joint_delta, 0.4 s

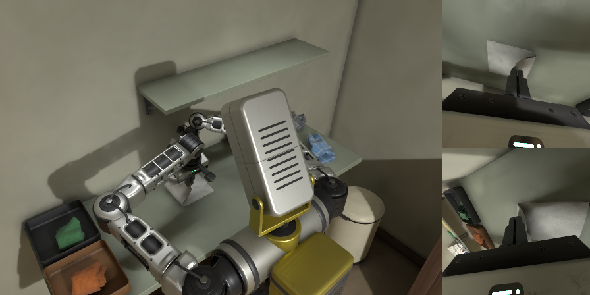R joints 89 25 -80 69 -70 73 45, 555 -33 73, 3 57 -82, -5 -82 -57, 2. L joints 98 14 -84 96 83 -88 79, 455 -32 93, 30 -12 -95, 8 99 -10, 2. Torso joints 224. Base. Camera -303 468 917, 61 -52 -60, -65 -76 0

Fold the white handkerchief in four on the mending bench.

R424586549536551456410503 L512364452371508447511498
